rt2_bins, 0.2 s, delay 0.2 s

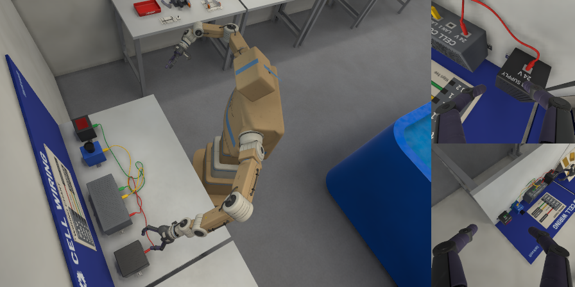R 471 -398 1001, 50 74 -46, -30 64 71, 92, tips 0 -55 146, 0 54 147. L 474 637 936, 77 16 -62, -56 64 -52, 65, tips 0 44 145, 0 -37 139. Base. Camera 340 827 2276, -12 -48 -87, -99 -1 14

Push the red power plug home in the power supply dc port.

0 128 128 128 128 128 128 69 128 128 128 128 128 128 121 134 126 153 152 116 184 128 120 121 128 132 128 128 128 128
